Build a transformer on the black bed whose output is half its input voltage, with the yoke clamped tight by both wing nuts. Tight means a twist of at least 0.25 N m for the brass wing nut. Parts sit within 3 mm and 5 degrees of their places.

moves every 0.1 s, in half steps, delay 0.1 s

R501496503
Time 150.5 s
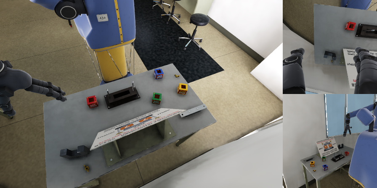C557 R401613317500600500591500542152t500408677i515590678m485590678e326495395

B499502504
B498509513
B496517526
B493525539
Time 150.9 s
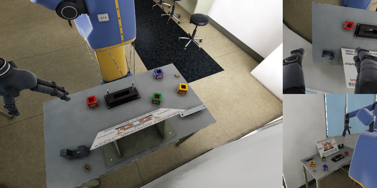C557 R411614318501600501589499546152t500408677i515590678m485590678e334495393

B490532551
B488538560
B487542567
B486545572
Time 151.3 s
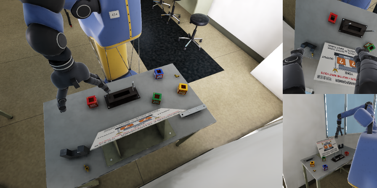C557 R452613327500600501581500559152t500408677i515590678m485590678e359495389

B485546574
B485546574
B486545572
B487542565
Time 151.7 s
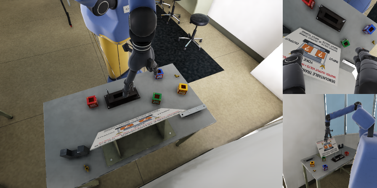C557 R508613350500600501566500575152t500408677i515590678m485590678e402495390

B489537557
B491530548
B493522536
B496514523
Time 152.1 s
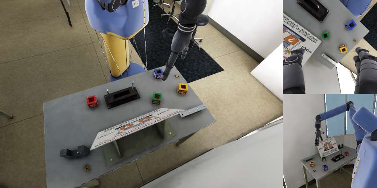C557 R545613375499600500553500585152t500408677i515590678m485590678e437495397

B498506509
hold
hold
R501496506
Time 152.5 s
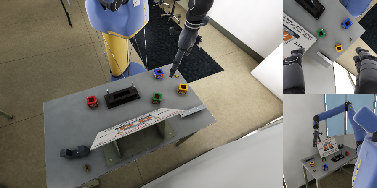C557 R550613378500600500551500586152t500408677i515590678m485590678e444495400

hold
hold
hold
hold
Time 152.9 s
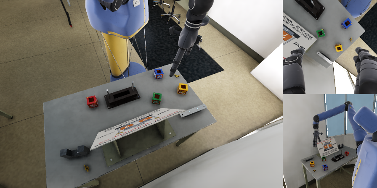C557 R550613379500600500551500586152t500408677i515590678m485590678e444495400

R482500489t500504500i500496500m500496500e485522481
R464504477t500512500i500488500m500488500e466530476
R442510462500504500500e449530478
R425512453500508500500t500510499i500491499m500491499
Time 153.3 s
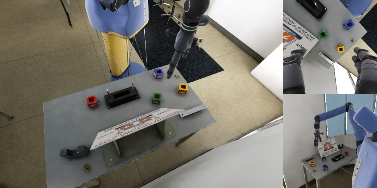C557 R545614375500600501551499586143t500416677i515582679m485582679e440498398

R419512447500512500500t500505502i500496501m500496501
R417514443498516501500t500497500i500498500m500498500
R416516440498518501500t500499500
R415516438499518503500t500501498e446522498
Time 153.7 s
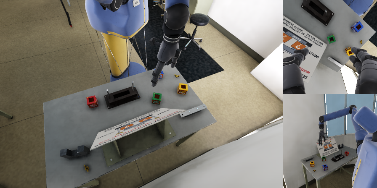C557 R527618362501600501559499580133t500420678i515576679m485576679e425505395

R415514435499518503500t500508501i500495501m500495501e454516503
R419510438497518502500t500520503i500485502m500485502e461502513
R416512440497518502500t500504501i500497500m500497500e467492519
R411512440498518501500t500495499i500505499m500505499e463502512
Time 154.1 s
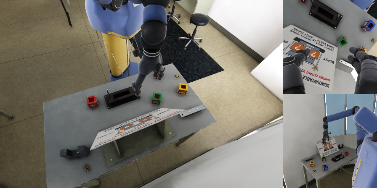C557 R506623346501600501571499570110t500434679i515566680m485566680e410508397

R410514438498518501500t500489497e459520500
R410516434498518501500
R412516437498518501500t500498499
R414516441497518504500
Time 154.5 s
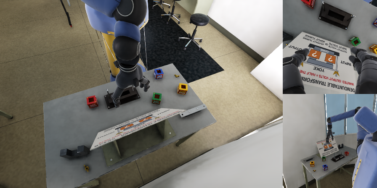C557 R486627332502600501580498560129t500423676i515575679m485575679e400513398

R412514442497518504500
R415514442497518502500
R409516441498518501500
R408518442498518501500
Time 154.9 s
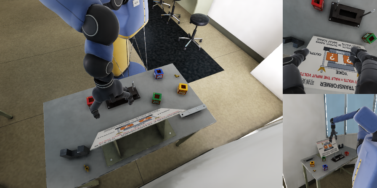C557 R469630321501600501586499550130t500423676i515575678m485575678e394517398

R411518440498518501500e489520492
R414516441497518504500
R416514440497518504500
R415512438498518501500
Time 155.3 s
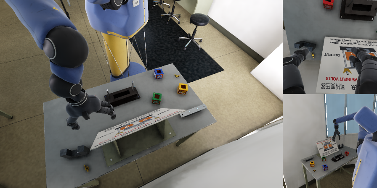C557 R450635307501600501593499538130t500423676i515575678m485575678e391520398

R412514437498518501500
R412516442498518501500
R415518442497518502500
R419524447497518502500
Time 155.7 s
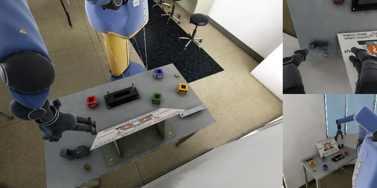C557 R431639293501600501597498525130t500423676i515575678m485575678e390526395

R441548460499514503500
R466574476499512503500
R487580489
R496570500
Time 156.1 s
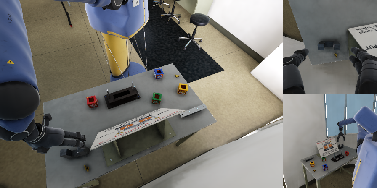C557 R419654285500600501599499515130t500423676i515575678m485575678e389537389

R497548504
R497526504497502499500
R499508503
R499500503
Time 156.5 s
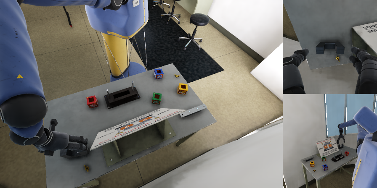C557 R419662285500600500599500514130t500423676i515575678m485575678e388542388

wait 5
R501494506
R499492507
hold
R500496504
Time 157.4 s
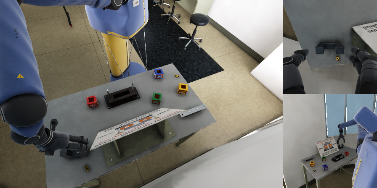C557 R419662285500600500599500514130t500423676i515575678m485575678e387542388

hold
hold
R501512502
R503530501500498500500
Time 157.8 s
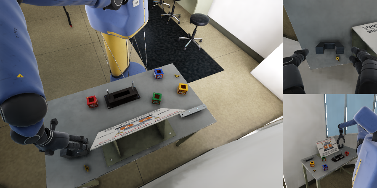C557 R419662285500600500599500514130t500423676i515575678m485575678e387542388

R502544499
R499544498
R498534501
R498516501498500501500
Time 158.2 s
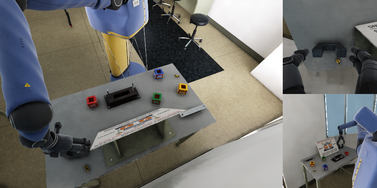C557 R419672284500600501599500515130t500423676i515575678m485575678e388548385

R501504502
hold
hold
hold
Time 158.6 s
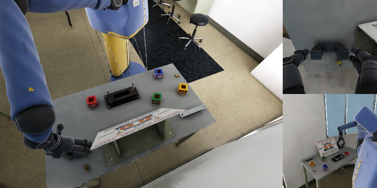C557 R419674284500600500599500515130t500423676i515575678m485575678e388549385

hold
Rt500507500i500496500m500496500
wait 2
Ri500496500m500496500
Ri500496500m500496500
